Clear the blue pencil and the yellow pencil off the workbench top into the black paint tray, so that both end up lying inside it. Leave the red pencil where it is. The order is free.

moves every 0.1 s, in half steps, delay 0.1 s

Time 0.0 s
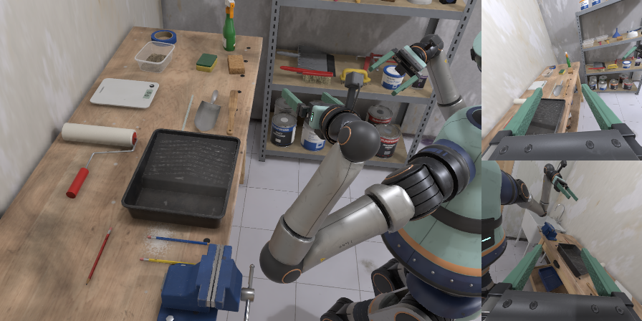C542 R602657506426512434435458564080e684707530 L538628444476525594596519519080e526678375

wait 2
L496502505498500497500
L490506511495498491500
L484510516495496487500
L478516522491494482500e498490497
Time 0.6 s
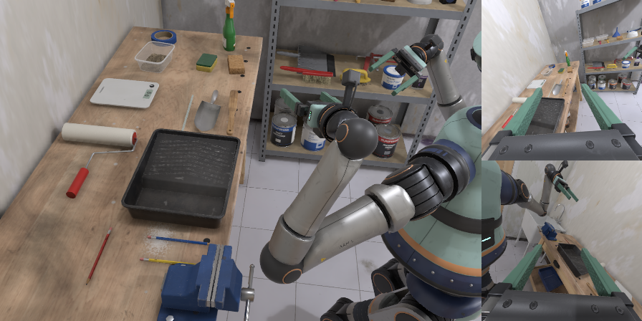C542 R602657506426512434435458564080e684707530 L537628445477528593597517519080e526677374

L470522527488492477500e497488495
L463530532486488473500e499482491
L457540533484484470500e502478485
L450550533481480469500e501480486
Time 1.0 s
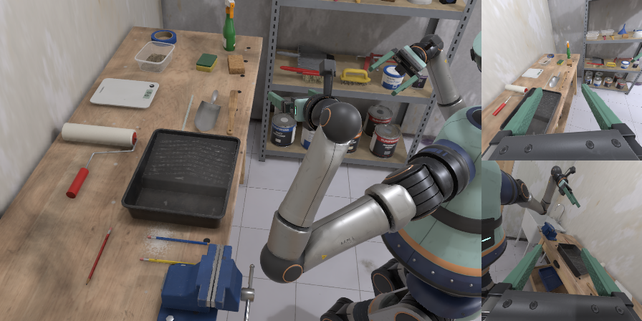C542 R602657506426512434435458564080e684707530 L531633451477540589597502525080e526674372

L441562531480476467500e504474484
L434574526479470466500e506472483
L429586517478466467500e505472485
L425598508476462468500e505472485
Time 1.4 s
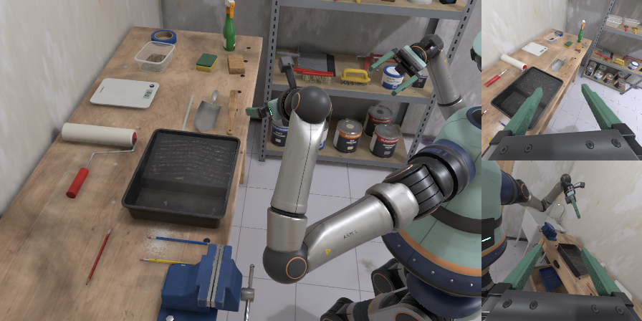C542 R602657506426512434435458564080e684707529 L518647457474559577589483543080e527668368

L423604492475460471500
L423610476475456473500e507474484
L426610463472456477500e506470483
L430608449473456481500e506472483
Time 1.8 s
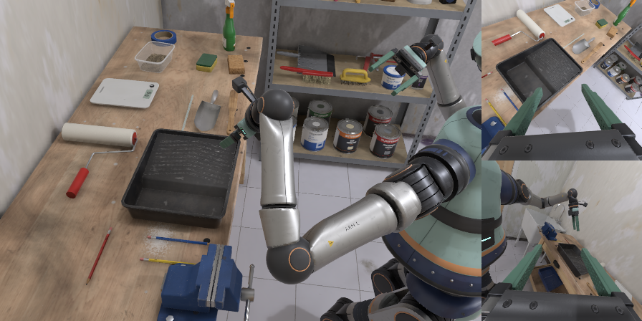C542 R602657506426512434435458564080e684707529 L501670456470578555566476571080e528663365

L437602438476456487500
L442596427477458488500
L452582424479464492500
L460572426481468495500
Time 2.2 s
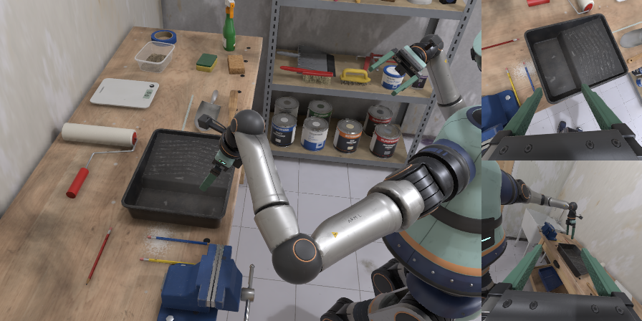C542 R602657506426512434435458564080e684707529 L487693443467590528536485592080e530657361

L469558432482472497500e503490493
L479542445486478497500e501500495
L484530458490486499500e502496496
L490518471493490500500e502498496
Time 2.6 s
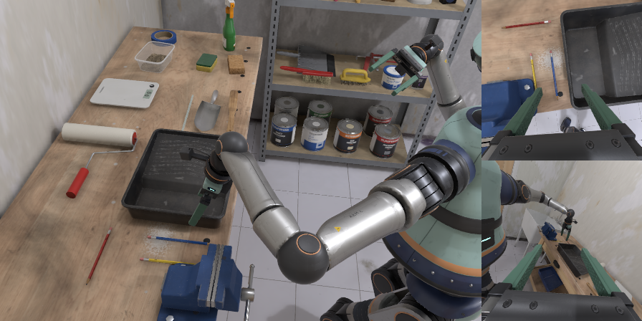C542 R602657506426512434435458564080e684707530 L480706428466594508516497599080e532654359

L497508488
hold
hold
L500500500500500500460
L500500500500500500460
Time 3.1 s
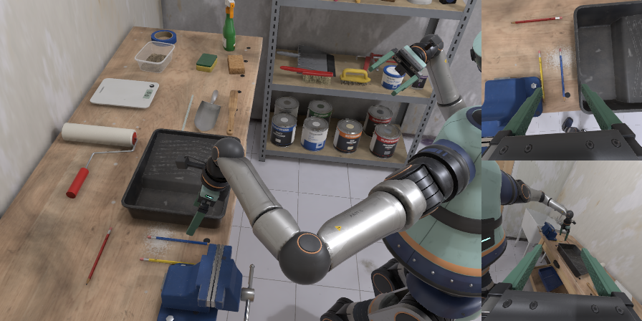C542 R602657506426512433435458564080e684707530 L478708424466594504511500599080e532653359

L501500502500500500460
L501500502500500500460
L500500500500500500460
hold
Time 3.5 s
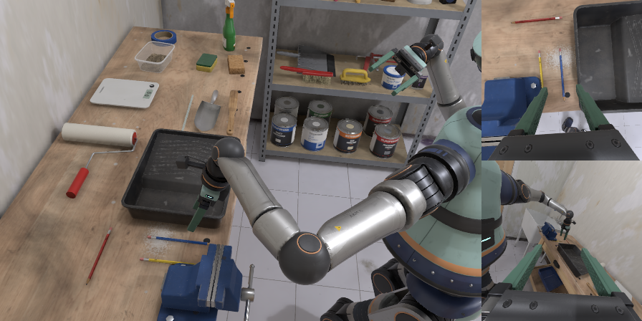C542 R602657506426512433435458564080e684707530 L478708424466594504511500599053e532654359

hold
hold
hold
hold
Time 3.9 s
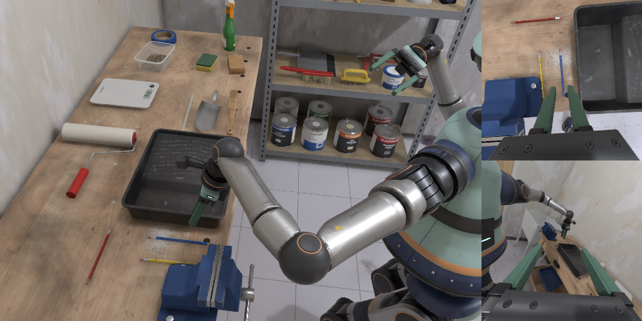C542 R602657506426512434435458564080e684707530 L478708424466594504511500599022e532653359

hold
L496508500
L491520501
L484536500
L478546502
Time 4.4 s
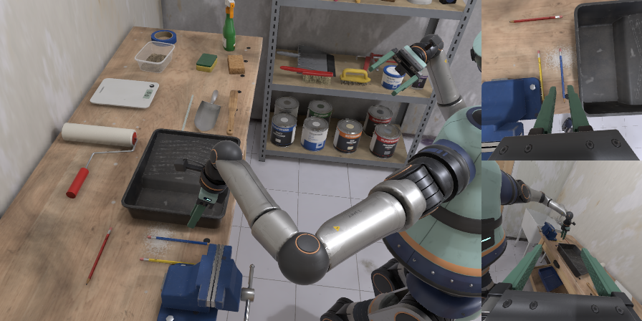C542 R602657506426512434435458564080e684707530 L477711424466594504511500599022e532654359

L473556502
L472564503
L476562503501502502500
L480554502
